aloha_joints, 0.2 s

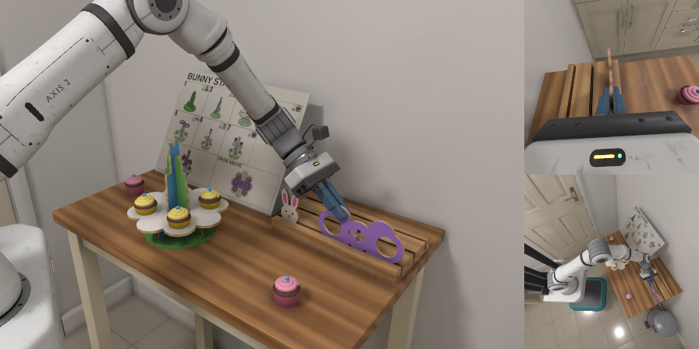R joints -16 50 90 -66 56 -49, 703 11 96, 31 -70 -64, -92 -40 0, 5. Torso joints 505. Base. Camera 210 -640 553, 40 81 -42, 90 -44 0
[-0.283, 0.881, 1.569, -1.157, 0.977, -0.864, 0.05, 0.505, 0.000, 0.000, 0.000]

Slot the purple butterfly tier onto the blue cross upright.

[-0.283, 0.853, 1.567, -1.139, 0.990, -0.897, 0.00, 0.505, 0.000, 0.000, 0.001]
